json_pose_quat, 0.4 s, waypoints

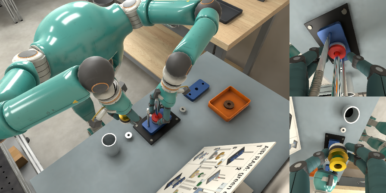R 483 -122 187, -6 23 -97, -97 -26 0, 31, tips 0 -25 146, 12 23 147, -12 23 147. L 483 6 62, -11 -24 -96, 91 -42 0, 38, tips 0 28 145, 12 -27 147, -12 -27 147. Base. Camera 807 -303 749, -48 38 -79, 66 75 -4
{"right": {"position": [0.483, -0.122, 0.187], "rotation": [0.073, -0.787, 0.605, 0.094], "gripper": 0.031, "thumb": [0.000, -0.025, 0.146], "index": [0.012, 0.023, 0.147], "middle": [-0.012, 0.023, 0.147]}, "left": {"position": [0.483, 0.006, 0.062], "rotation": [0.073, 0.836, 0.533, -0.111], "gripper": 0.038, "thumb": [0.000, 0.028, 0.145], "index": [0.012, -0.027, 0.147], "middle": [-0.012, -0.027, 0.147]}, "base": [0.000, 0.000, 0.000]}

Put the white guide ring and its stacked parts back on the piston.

{"right": {"position": [0.483, -0.112, 0.187], "gripper": 0.016, "thumb": [0.000, -0.018, 0.144], "index": [0.012, 0.017, 0.145], "middle": [-0.012, 0.017, 0.145]}, "left": {"position": [0.483, 0.027, 0.133], "rotation": [0.061, 0.819, 0.563, -0.094], "gripper": 0.054, "thumb": [0.000, 0.036, 0.145], "index": [0.012, -0.036, 0.147], "middle": [-0.012, -0.035, 0.147]}, "base": [0.000, 0.000, -0.001]}
